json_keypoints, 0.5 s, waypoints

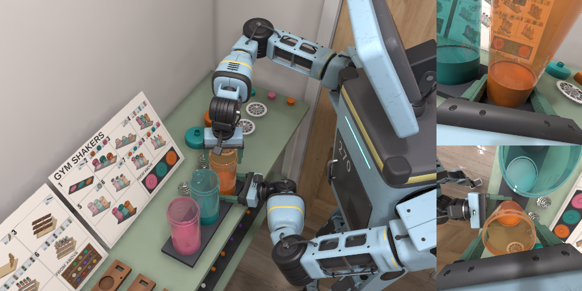R 402 -191 169, 0 0 -100, 100 -8 0, 91. L 395 -188 32, 89 -39 -22, -40 -92 0, 82. Base. Camera 500 602 1106, -7 -67 -74, -99 11 0
{"right": {"points": [401.8, -191.2, 289.1, 346.4, -186.4, 169.1, 456.9, -195.6, 169.0]}, "left": {"points": [287.4, -140.6, 58.7, 374.0, -234.4, 32.0, 415.1, -140.8, 31.9]}, "base": [0.0, 0.0, 0.000]}

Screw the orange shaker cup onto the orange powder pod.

{"right": {"points": [401.8, -192.0, 286.1, 339.1, -185.1, 166.1, 464.3, -198.7, 166.0]}, "left": {"points": [287.4, -141.0, 58.8, 371.7, -240.4, 32.2, 417.6, -135.0, 32.0]}}
